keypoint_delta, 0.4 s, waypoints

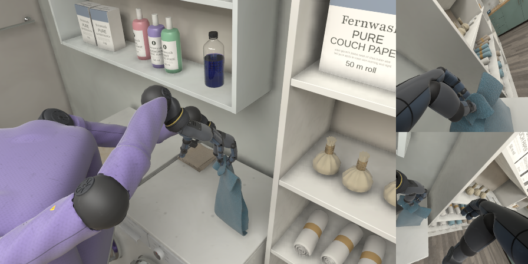R -19 552 701, 0 100 0, 100 0 4, 83, tips 17 -11 104, 26 92 107, 7 92 107. L 66 730 877, 14 99 -3, -98 14 11, 7, tips 24 -19 106, 26 -41 107, 7 -41 107. Camera 1062, -3 57 82, 100 5 0

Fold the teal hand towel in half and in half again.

R500500500500500500500500500 L536437501507499494492500484t496464485i500522485m500513493
